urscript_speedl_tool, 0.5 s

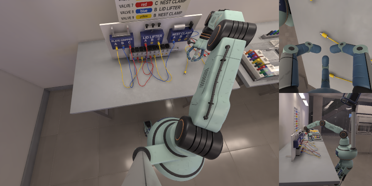R 400 570 496, -19 86 -48, 44 51 74, 24, tips 0 -20 132, 17 10 133, -17 10 133. Base. Head -9 68. Camera 661, 0 93 37, 100 0 0

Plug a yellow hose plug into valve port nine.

speedl(in_tool([0.002, 0.009, 0.051, 0.04, -0.01, -0.21]), a=5)
rq_move(212)
set_thumb([0.000, 0.000, 0.000])
set_index([0.000, 0.000, 0.000])
set_middle([0.000, 0.000, 0.000])
set_base([0.000, 0.000, 0.000])
set_head([0.00, 0.00])
